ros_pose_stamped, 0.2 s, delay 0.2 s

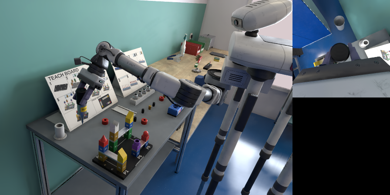R 755 408 1155, 22 52 -82, 93 -37 1, 42. Base. Camera 292 1009 1579, 26 -85 -47, -93 -35 12
pose: {position: {x: 0.7545, y: 0.4083, z: 1.1550}, orientation: {x: -0.791, y: -0.535, z: -0.249, w: 0.162}}
gripper: {position: 0.0416}
base: {forward: 0.0000, left: 0.0000, turn_left: 0.000}

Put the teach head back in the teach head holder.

pose: {position: {x: 0.8775, y: 0.3881, z: 1.1258}, orientation: {x: -0.830, y: -0.470, z: -0.267, w: 0.141}}
gripper: {position: 0.0317}
